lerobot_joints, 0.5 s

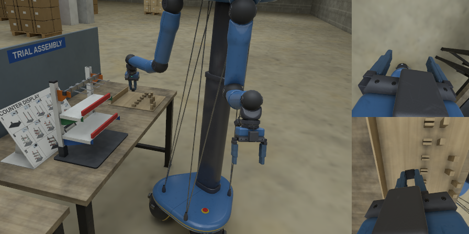R joints 94 9 81 -9 -82 46, 17 -657 846, -16 -13 -98, -65 76 0, 24. L joints 45 0 112 0 -92 6, 378 513 963, 24 25 -94, 77 -64 3, 94. Torso joints 787. Base. Camera 1202 920 1537, -66 -63 -42, -70 71 4
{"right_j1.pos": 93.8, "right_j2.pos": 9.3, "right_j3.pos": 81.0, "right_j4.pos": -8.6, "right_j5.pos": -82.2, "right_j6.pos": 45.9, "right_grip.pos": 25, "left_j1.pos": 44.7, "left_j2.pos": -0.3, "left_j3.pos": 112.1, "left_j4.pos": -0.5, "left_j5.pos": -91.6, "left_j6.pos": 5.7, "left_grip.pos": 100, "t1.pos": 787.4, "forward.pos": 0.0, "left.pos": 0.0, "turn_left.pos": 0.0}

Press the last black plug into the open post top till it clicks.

{"right_j1.pos": 80.6, "right_j2.pos": -0.4, "right_j3.pos": 99.9, "right_j4.pos": -8.3, "right_j5.pos": -91.3, "right_j6.pos": 44.4, "right_grip.pos": 0, "left_j1.pos": 44.7, "left_j2.pos": -0.3, "left_j3.pos": 112.2, "left_j4.pos": -0.4, "left_j5.pos": -91.7, "left_j6.pos": 5.7, "left_grip.pos": 100, "t1.pos": 787.4, "forward.pos": 0.0, "left.pos": 0.0, "turn_left.pos": 0.0}
